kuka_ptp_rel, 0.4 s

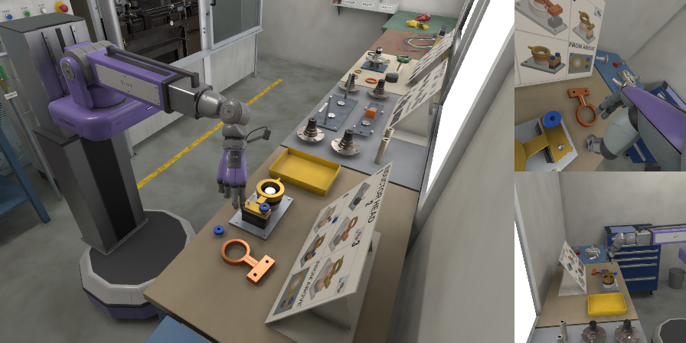R joints 0 89 73 -33 -70 66, 675 -89 997, 1 1 -100, 50 -86 0, 38, tips 15 21 122, 24 74 123, 6 74 122, -8 32 79, -18 32 70. Torso joints 711. Camera 1012 -617 1594, -37 69 -62, 86 50 4

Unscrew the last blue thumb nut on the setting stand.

PTP_REL {A1 -3.75, A2 -0.05, A3 103.4, A4 -0.63, A5 -25.25, A6 34.39}
GRIP(38.5)
